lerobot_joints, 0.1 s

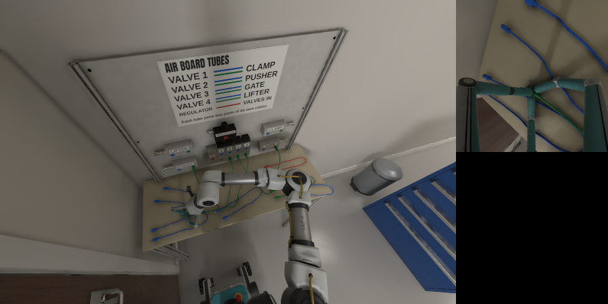R joints 101 31 -91 107 -89 56 -4, 515 128 -10, 11 53 -84, -16 -82 -54, 8, tips 0 -6 164, 12 5 168, -11 4 167. Torso joints 206. Base. Head -16 53. Camera 216 -28 867, 57 -17 -80, -28 -96 0
{"j1.pos": 101.2, "j2.pos": 31.3, "j3.pos": -91.3, "j4.pos": 106.7, "j5.pos": -88.6, "j6.pos": 56.3, "j7.pos": -3.8, "grip.pos": 4, "thumb_x.pos": 0.0, "thumb_y.pos": -5.9, "thumb_z.pos": 164.3, "index_x.pos": 12.3, "index_y.pos": 5.4, "index_z.pos": 167.9, "middle_x.pos": -10.8, "middle_y.pos": 4.3, "middle_z.pos": 166.9, "t1.pos": 205.7, "forward.pos": 0.0, "left.pos": 0.0, "turn_left.pos": 0.0, "pan.pos": -16.5, "tilt.pos": 53.3}

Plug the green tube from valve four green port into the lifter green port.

{"j1.pos": 100.8, "j2.pos": 31.3, "j3.pos": -91.4, "j4.pos": 106.5, "j5.pos": -88.6, "j6.pos": 56.0, "j7.pos": -4.1, "grip.pos": 0, "thumb_x.pos": 0.0, "thumb_y.pos": -1.2, "thumb_z.pos": 162.3, "index_x.pos": 0.2, "index_y.pos": 0.6, "index_z.pos": 161.7, "middle_x.pos": 0.0, "middle_y.pos": -0.3, "middle_z.pos": 161.8, "t1.pos": 205.4, "forward.pos": 0.0, "left.pos": -0.1, "turn_left.pos": 0.0, "pan.pos": -16.5, "tilt.pos": 53.4}
